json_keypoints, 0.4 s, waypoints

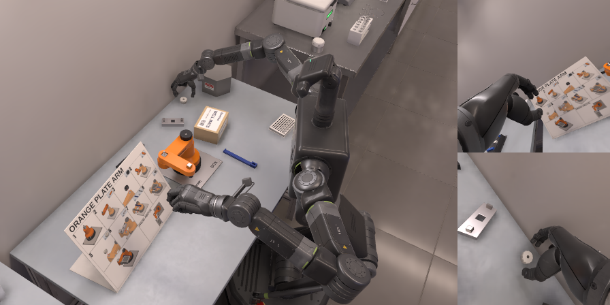R 572 -493 55, -1 1 -100, 100 5 -1, 60, tips 15 9 125, 24 85 126, 7 83 125, -10 40 66, -21 39 59. L 400 368 373, 51 -14 -85, -82 22 -53, 30, tips 15 -24 124, 24 -69 126, 6 -69 125, -10 -40 66, -22 -40 59. Base. Camera 222 1128 1423, 5 -69 -73, -99 -14 7
{"right": {"points": [572.9, -494.6, 175.1, 532.0, -495.5, 55.3, 612.2, -491.5, 54.9], "thumb": [15.1, 8.8, 124.6], "index": [24.1, 84.9, 125.5], "middle": [6.7, 83.3, 125.4], "ring": [-9.8, 40.3, 66.3], "little": [-21.5, 39.3, 59.4]}, "left": {"points": [338.0, 384.4, 474.5, 379.3, 373.6, 359.6, 420.0, 362.6, 386.0], "thumb": [15.4, -24.4, 124.1], "index": [23.7, -69.3, 125.5], "middle": [6.2, -69.3, 125.1], "ring": [-9.5, -40.4, 66.0], "little": [-21.8, -39.5, 59.4]}, "base": [0.0, 0.0, 0.000]}

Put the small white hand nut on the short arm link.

{"right": {"points": [574.0, -500.8, 171.0, 533.0, -501.7, 51.1, 614.1, -498.6, 50.9], "thumb": [14.9, 9.1, 124.8], "index": [23.7, 84.6, 124.8], "middle": [5.6, 85.8, 125.4], "ring": [-9.8, 40.4, 66.7], "little": [-21.3, 39.4, 59.7]}, "left": {"points": [336.5, 385.5, 474.6, 377.8, 374.6, 359.7, 418.5, 363.7, 386.2], "thumb": [15.4, -24.2, 124.8], "index": [24.3, -69.3, 125.6], "middle": [6.1, -69.1, 125.0], "ring": [-9.5, -40.4, 66.1], "little": [-21.6, -39.5, 59.5]}}
